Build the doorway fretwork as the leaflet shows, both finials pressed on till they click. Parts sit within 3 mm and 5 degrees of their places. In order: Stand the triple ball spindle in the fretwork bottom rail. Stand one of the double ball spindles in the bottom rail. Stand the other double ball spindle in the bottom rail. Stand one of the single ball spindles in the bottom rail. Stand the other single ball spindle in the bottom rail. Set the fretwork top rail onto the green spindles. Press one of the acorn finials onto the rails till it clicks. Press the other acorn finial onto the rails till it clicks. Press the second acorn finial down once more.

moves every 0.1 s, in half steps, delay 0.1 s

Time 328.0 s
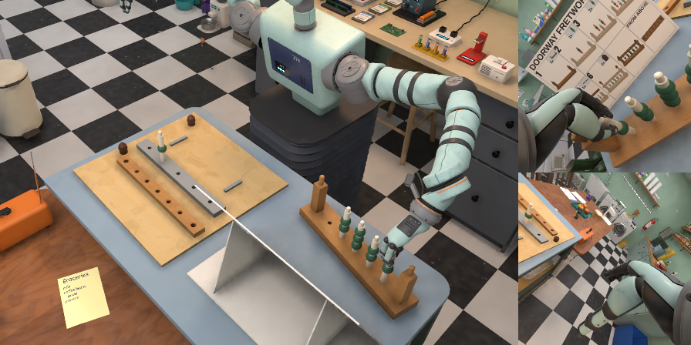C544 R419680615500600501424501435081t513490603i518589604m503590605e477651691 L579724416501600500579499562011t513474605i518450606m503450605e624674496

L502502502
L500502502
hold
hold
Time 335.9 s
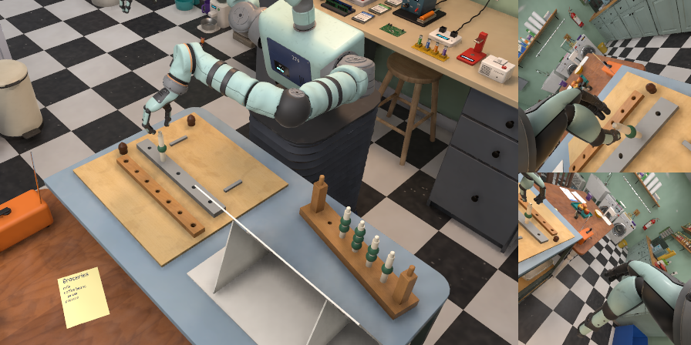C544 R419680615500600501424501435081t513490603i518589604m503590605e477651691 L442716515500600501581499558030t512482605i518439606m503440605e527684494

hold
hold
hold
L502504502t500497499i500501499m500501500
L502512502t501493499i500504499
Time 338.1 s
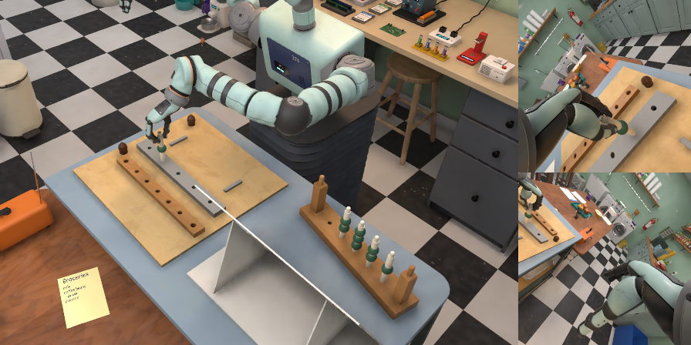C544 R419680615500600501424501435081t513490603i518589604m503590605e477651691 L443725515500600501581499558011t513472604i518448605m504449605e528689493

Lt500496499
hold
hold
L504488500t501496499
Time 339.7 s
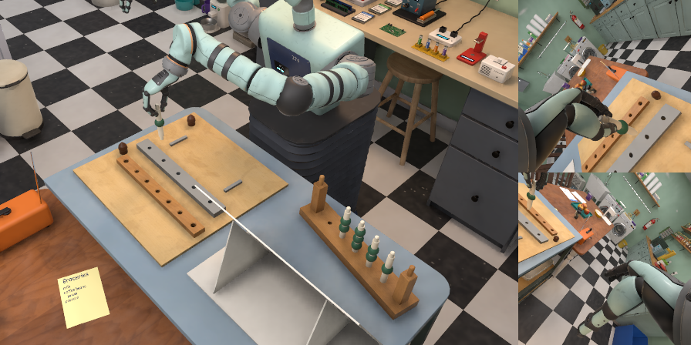C544 R419680615500600501424501435081t513490603i518589604m503590605e477651691 L443702515500600501582499557009t513471604i518448605m504450605e528676496

L510442495t500496499i500503500m500501500
L525448487498500502500t500497499i500502500
L541456480t500498499m500500499
L551470473500502500500t500499499i500501499m500500499
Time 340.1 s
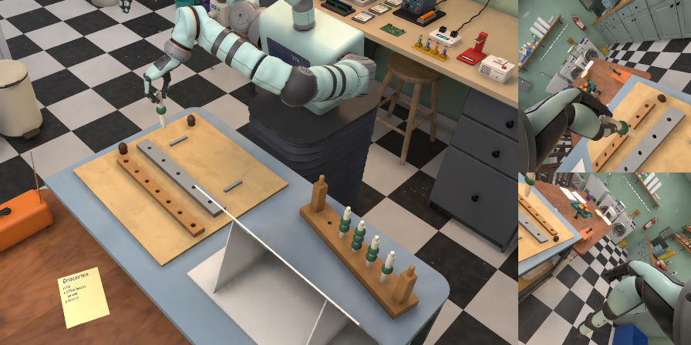C544 R419681616500600500424501435081t513490603i518589604m503590605e477651691 L447690513500600500582500557010t513471604i518448606m504450605e530670497

L559486471
L564496469i500502499
L566498466t500495499i500504499m500501500
L568498466t500494499m500502500
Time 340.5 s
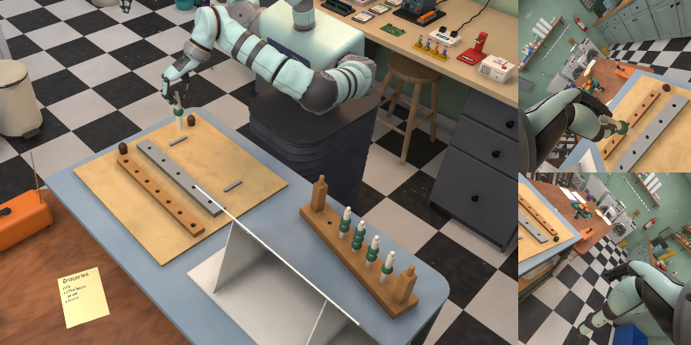C544 R419680615500600500424501435081t513490603i518589604m503590605e477651691 L459688506499600500582501557010t513472604i518448605m504449605e541669490

L570498466
L570496466i499504499
L572496466500502498500e563516475
L570498466t500496499i499503499e563516479
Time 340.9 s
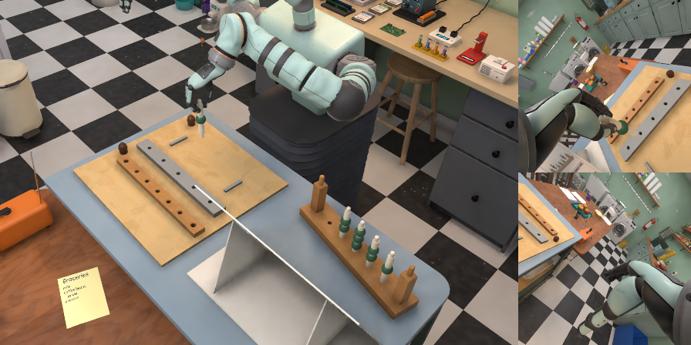C544 R419680615500600500424501435081t513490603i518589604m503590605e477651691 L474688498499600500583501556009t513471604i518449605m504450605e556669483

L566500466t500497499i500502499
L568500466t500498500m500501500
L572500464i500501500
L574500464500500500500i500502500
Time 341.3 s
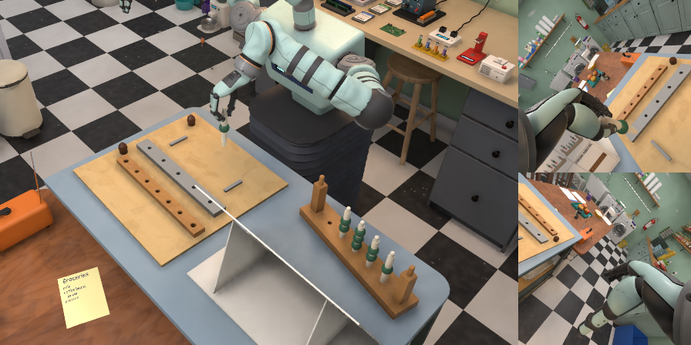C544 R419680615500600500424501435081t513490603i518589604m503590605e477651691 L489688491499600500583501556010t513472605i518449605m503450605e571672479

L574500466t500498499i500501500
L574498468m500500499
L572496468500502498500
L572494466t500499500
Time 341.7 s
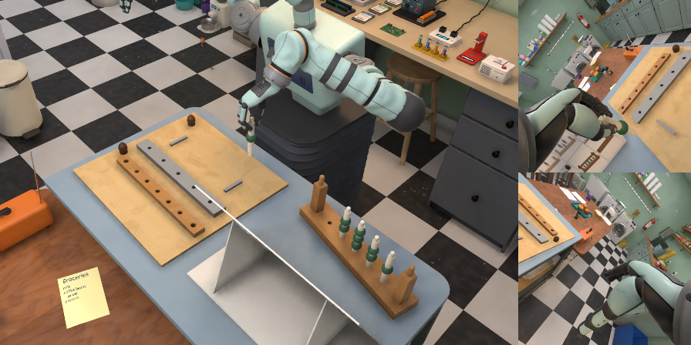C544 R419680615500600501424501435081t513490603i518589604m503590605e477651691 L505688483499600500583501555010t513472605i518448605m503450605e590674479

L572494464t500498499i500502499m500501500
L570494466t501495499i500503499
L571496470
L571496470t501494498i500504499m500502499
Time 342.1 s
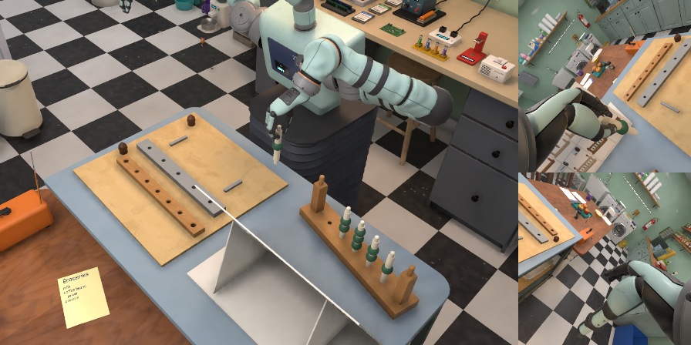C544 R419680615500600501424501435081t513490603i518589604m503590605e477651691 L521688475499600500584501555010t513471604i518449605m503450605e607674485

L568496468500502500500
L565496471t500496499i499503499
L561496473
L559496473t500495499i499504499
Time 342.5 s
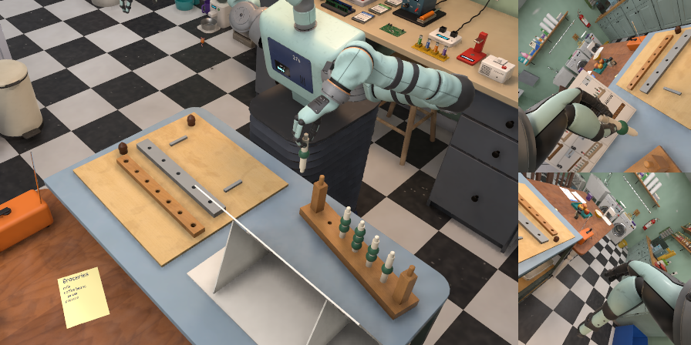C544 R419680615500600501424501435081t513490603i518589604m503590605e477651691 L535688468499600500584501554009t513471604i518449605m503450605e621672495

L557496473
L557500475
L559506477t501496499i500503499m500501500
L551520481i500502499
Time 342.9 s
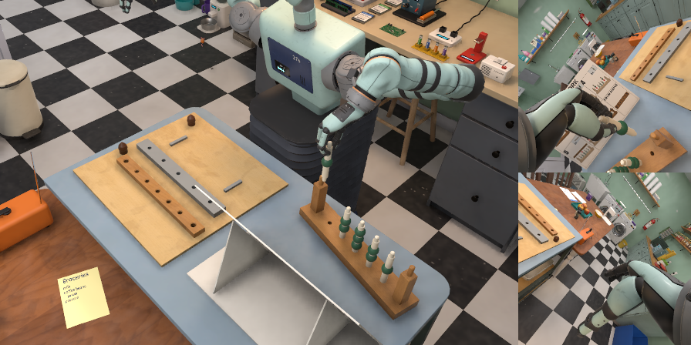C544 R419680615500600501424501435081t513490603i518589604m503590605e477651691 L548688462499600500584501554009t512471604i517449605m503450605e629670504

L537534486t500497499
L522546493500502500500i500502500e515508515
L510552499t500498500
L504550502t500497499i500503499
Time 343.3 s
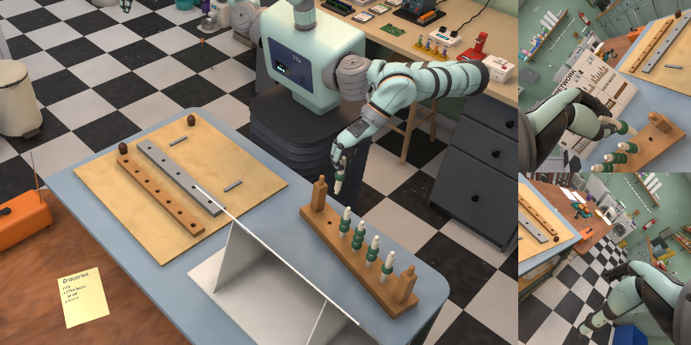C544 R419680615500600501424501435081t513490603i518589604m503590605e477651691 L555697459499600500585501553010t513471604i518448605m503450605e634670510

L502546504i500502499
L502542504t500498499
L502538502i500501500
L502536500t500496499i500502499
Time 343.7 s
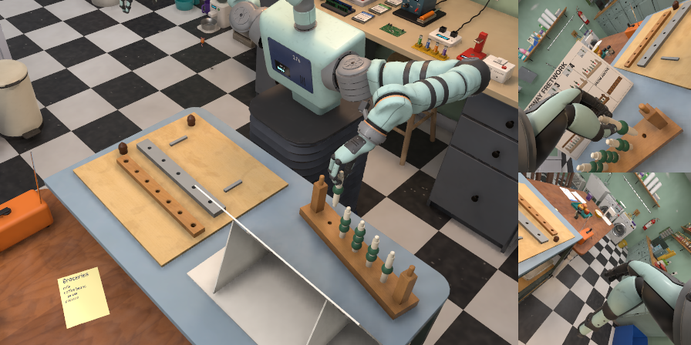C544 R419680615500600501424501435081t513490603i518589604m503590605e477651691 L555708459499600500585501553010t512472604i518449605m503450605e636671512

L502534500t501494499i500503499
L502530502
L500524504i500504499
L500520504i500503499
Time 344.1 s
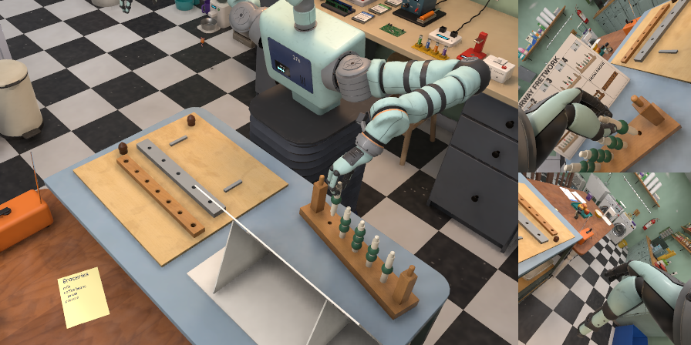C544 R419680615500600501424501435081t513490603i518589604m503590605e477651691 L555716459499600500585501553009t513471604i518449605m503450605e636671512

L502518502t500497499
L502510500t500498500i499502500
Lt500499500i499501500
hold
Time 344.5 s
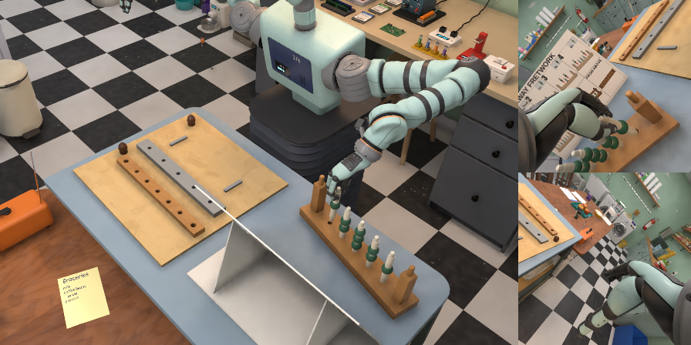C544 R419680615500600501424501435081t513490603i518589604m503590605e477651691 L555720459499600500585501553010t513472605i518449605m503450605e636671512

Lm501500500
Li500501500
Lt500499499
L500496504
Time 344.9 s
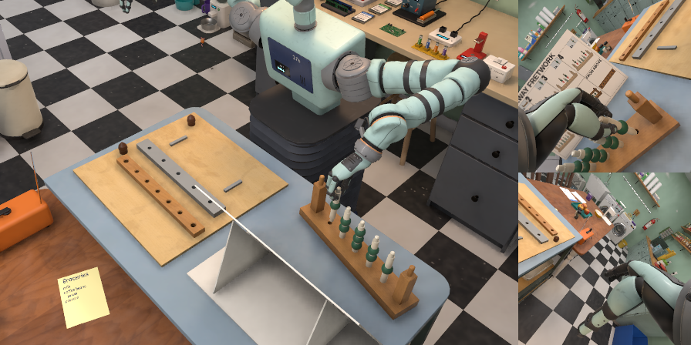C544 R419680615500600501424501435081t513490603i518589604m503590605e477651691 L555720459499600500585501553011t513472605i517448605m504449605e636671512

L498496504i500501500m499500500
hold
L500498502t500497499i500502499m500501499
Lt500496499
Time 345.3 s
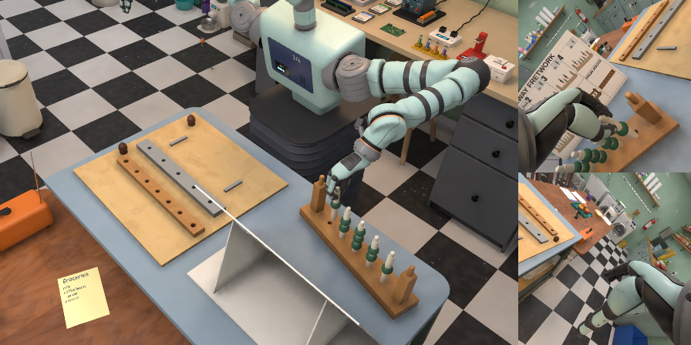C544 R419680615500600501424501435081t513490603i518589604m503590605e477651691 L555719459499600500585501553011t513472604i517448606m503449605e636671512

hold
Lt501495499i500503499
L500500500498502502500m500502500
L498502498496502504500
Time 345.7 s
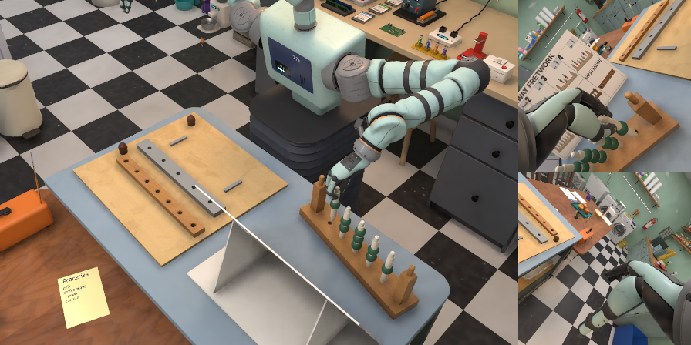C544 R419680615500600501424501435081t513490603i518589604m503590605e477651691 L555720459499600500585501553010t513471604i518449605m504449605e636671512

L498504498498500504500
L498502500498500504500
L500500500498500506500
L500500502498500504500t500496499
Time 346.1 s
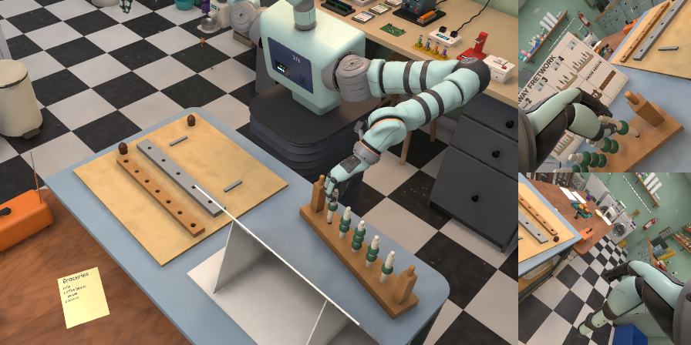C544 R419680615500600501424501435081t513490603i518589604m503590605e477651691 L554721458495600498585505552009t513471604i518449605m504450605e636671512

L500498502t500497499
hold
Li500502499
hold
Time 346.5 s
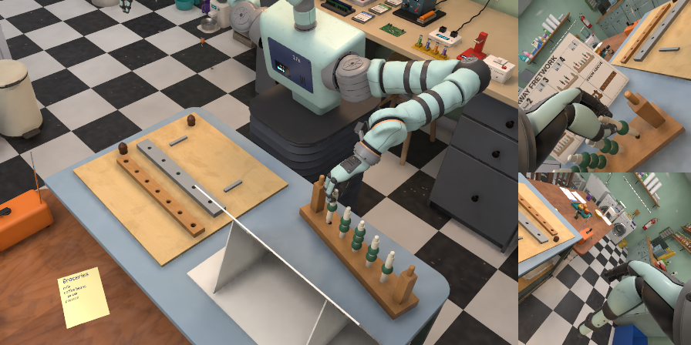C544 R419680615500600501424501435081t513490603i518589604m503590605e477651691 L554721458494600498585506552010t513472604i518449605m504450605e636671512

L504498502
L506498500t500494499i500503499e504508500
L506496500i500504499m500502499
hold
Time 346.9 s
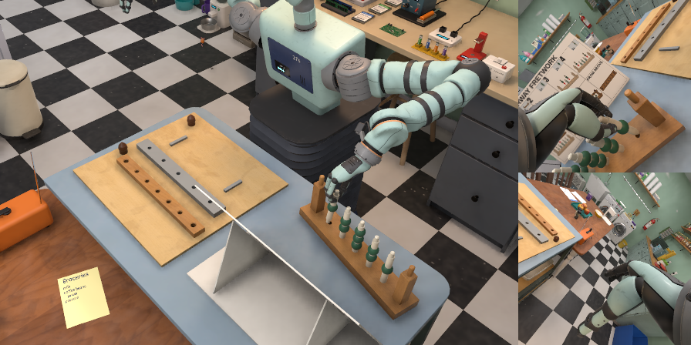C544 R419680615500600501424501435081t513490603i518589604m503590605e477651691 L554721458494600498585506552009t513471604i518449605m504450605e637672513

L502498502i499503499
Lt500496499i499502500
Lt500497499i500501500m500501500
Lt500498499
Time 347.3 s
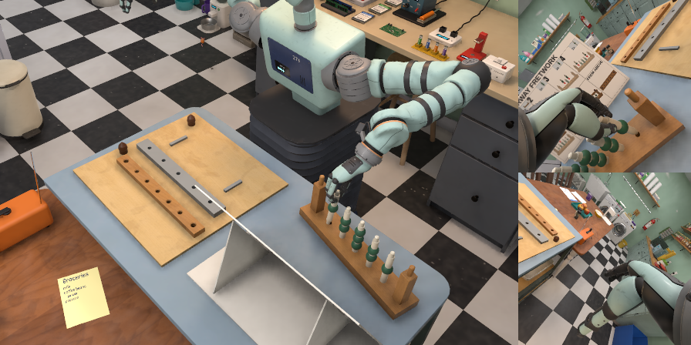C544 R419680615500600501424501435081t513490603i518589604m503590605e477651691 L554721458494600498585506552009t513471605i517449605m504450605e637672513

L506498504t500499500i500501500
hold
Lm500500499
hold
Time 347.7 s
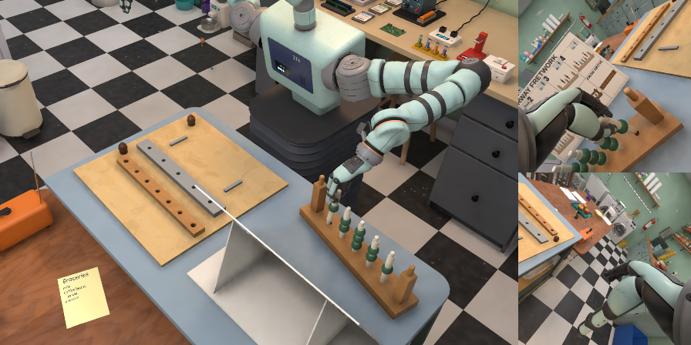C544 R419680615500600501424501435081t513490603i518589604m503590605e477651691 L555721458494600498585506552010t513472605i518449605m504450605e637672513

hold
L506498504t500499499
L508496506i500500499
hold
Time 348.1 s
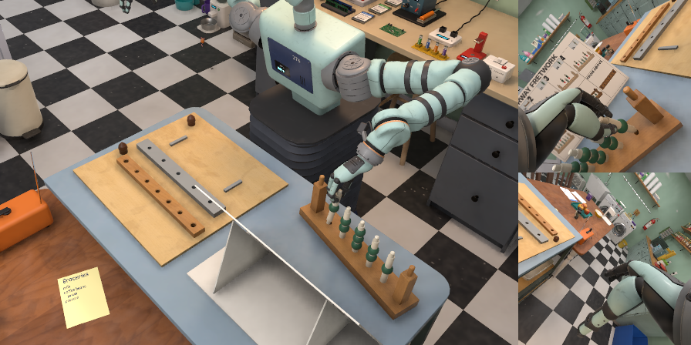C544 R419680615500600501424501435081t513490603i518589604m503590605e477651691 L556722459494600498585506553011t513472605i518448605m503449605e638672514

Lt500497499i500501499m500501500
L502498502t500495499i500503500
hold
hold
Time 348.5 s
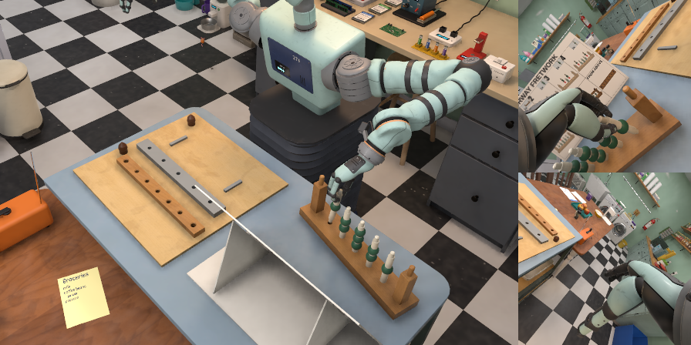C544 R419680615500600501424501435081t513490603i518589604m503590605e477651691 L556721459494600498585506552010t513471604i518448605m503449605e638672514

Lm500502499
hold
hold
Lm500502500
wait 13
L496496502498500498500
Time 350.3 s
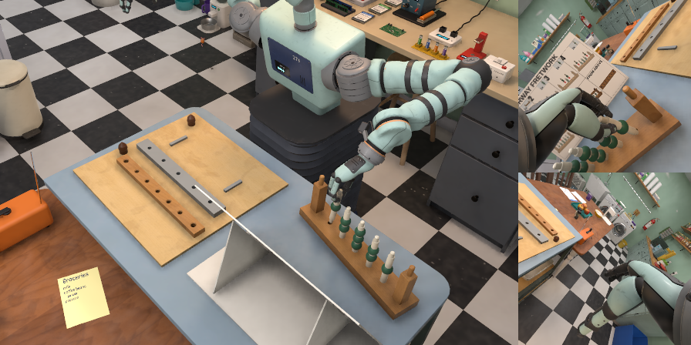C544 R419680615500600501424501435081t513490603i518589604m503590605e477651691 L556721459494600498585506552009t512471604i518449605m503450605e638672514

L492496500498500494500
L490496501498500494500
L492498500498500494500
hold
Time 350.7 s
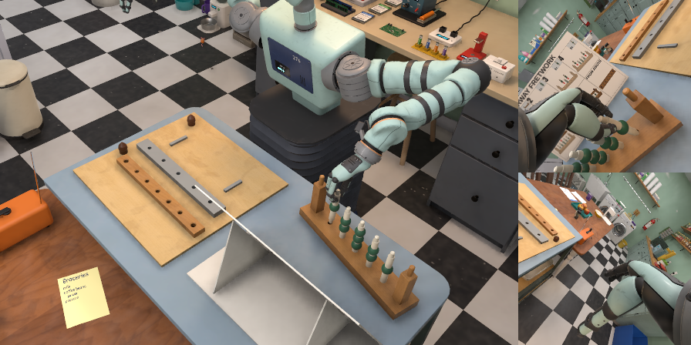C544 R419680615500600501424501435081t513490603i518589604m503590605e477651691 L555721459497600496585504552009t512471604i518449605m503450605e637671513

L500496502
hold
hold
hold
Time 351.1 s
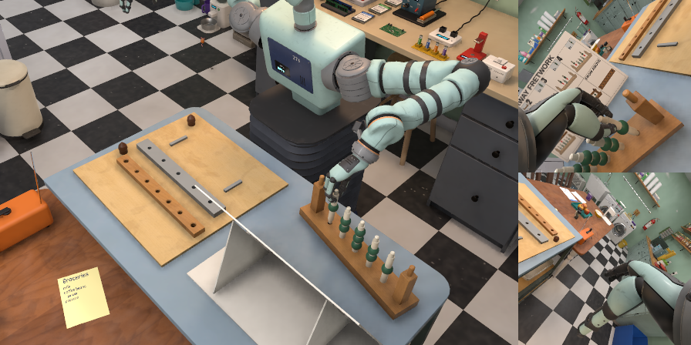C544 R419680615500600501424501435081t513490603i518589604m503590605e477651691 L554721459499600496585503552009t512471604i518449605m503450605e636671512

L500500502t501497499
hold
L502500502
L502502502
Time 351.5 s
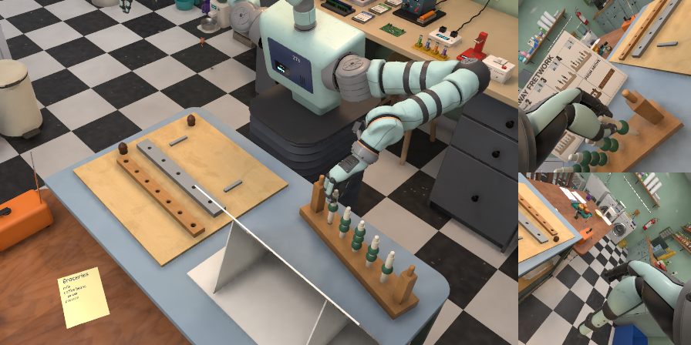C544 R419680615500600501424501435081t513490603i518589604m503590605e477651691 L554722459499600496585503552010t513471604i518449605m503450605e636671512

L500502502
L500502502
hold
hold
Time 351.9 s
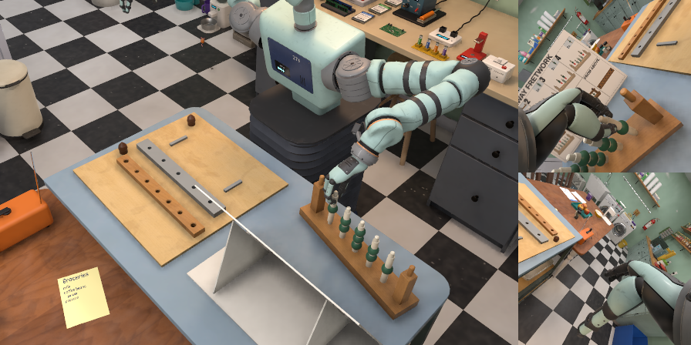C544 R419680615500600501424501435081t513490603i518589604m503590605e477651691 L554723459499600496585503552010t513471604i518449605m503450605e636671512

L502498502
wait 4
L500498500
L500500500
L500502502
L500502502
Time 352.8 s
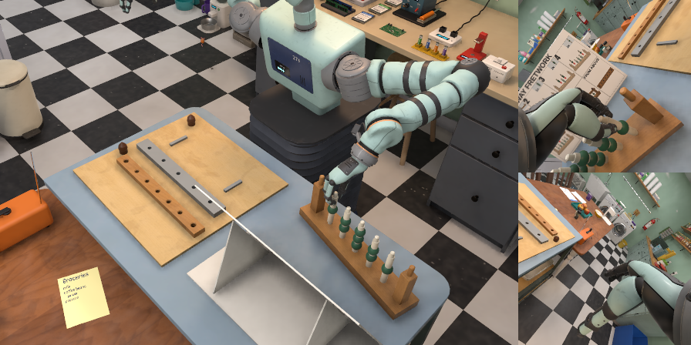C544 R419680615500600501424501435081t513490603i518589604m503590605e477651691 L554723459499600496585503552010t513471604i518449605m503450605e636671511

L500502502
L502502502
L502502502
L502502502
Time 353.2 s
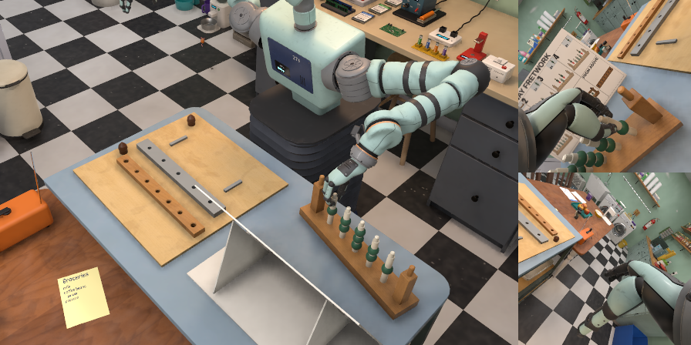C544 R419680615500600501424501435081t513490603i518589604m503590605e477651691 L554725459499600496585503552010t513471604i518449605m503450605e636671511

L502502500
hold
hold
hold
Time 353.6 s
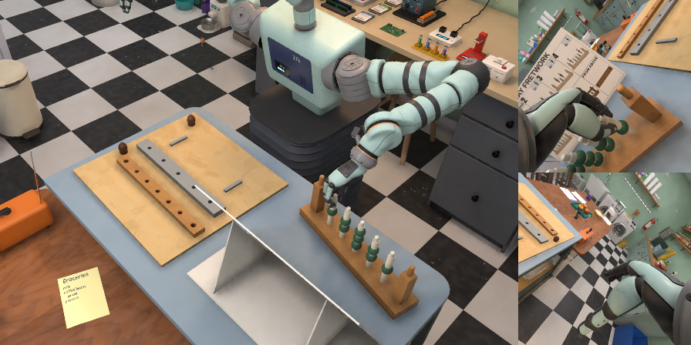C544 R419680615500600501424501435081t513490603i518589604m503590605e477651691 L554725458499600496585503552009t513471604i518449605m503450605e636671511

Lt500498500i500501500m500501500
Lt500501500i500501500m500501500
L502498502i500499500m500499500
Lt500502500i500498500m500498500
L502498502t500502500i500497500m500497500
Lt500503500i500497500m500496500
Lt500508500i500492500m500491500
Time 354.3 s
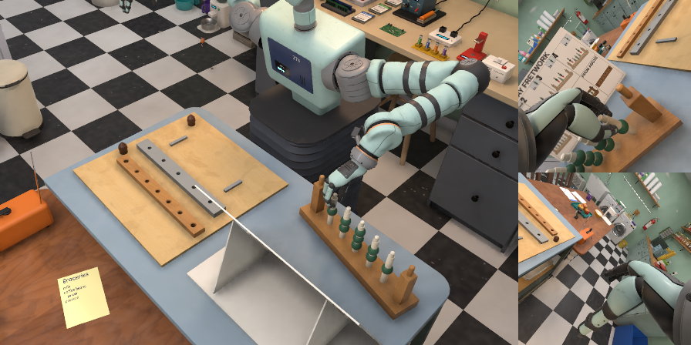C544 R419680615500600501424501435081t513490603i518589604m503590605e477651691 L554726458499600496585503552014t513474604i518446606m503448605e636671511

hold
hold
Li500499500
hold
Lt500501500
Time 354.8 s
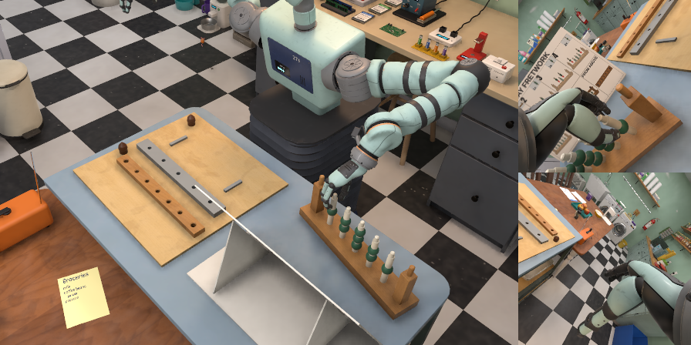C544 R419680615500600501424501435081t513490603i518589604m503590605e477651691 L554726458499600496585503552029t513481604i518440606m503439606e636671511

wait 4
L502484502t500505500i500495500m500495500
L502470502500498500500t500509500i500491500m500491500
L502458502
L502452502
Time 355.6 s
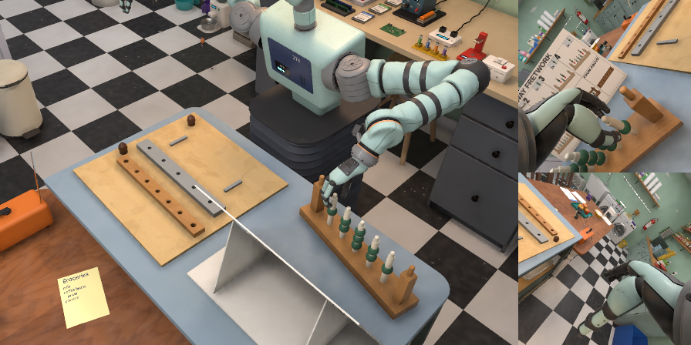C544 R419680615500600501424501435081t513490603i518589604m503590605e477651691 L554723458499600496585503553038t513486605i518435606m503435606e636671512

L500446502500498500500
L494444502
L480444505502498500500
L466448508
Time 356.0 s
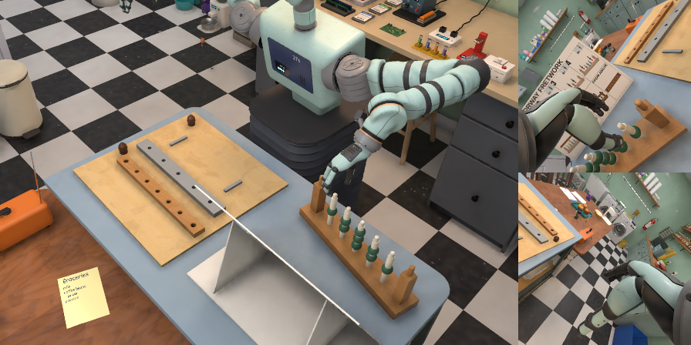C544 R419680615500600501424501435081t513490603i518589604m503590605e477651691 L553712459499600496584503554047t513490604i518431606m503430606e636670512

L447464513500498500500
L431482518500496500500
L421496520
L417500520500498500500
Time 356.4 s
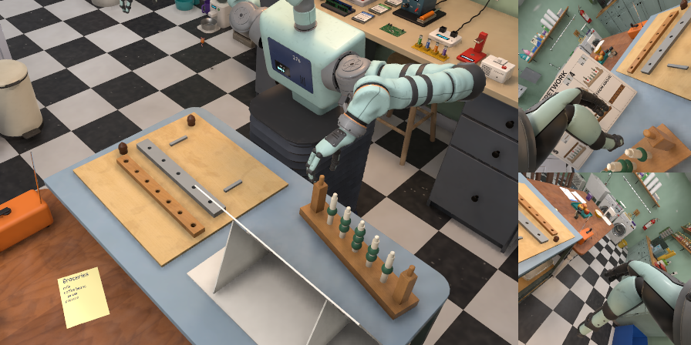C544 R419680615500600501424501435081t513490603i518589604m503590605e477651691 L542704461500600497583502556047t513491604i518431606m503430606e629670504

L415502522
L411504523500496502500
L411504525e417522440
L413502525500498502500e413520448
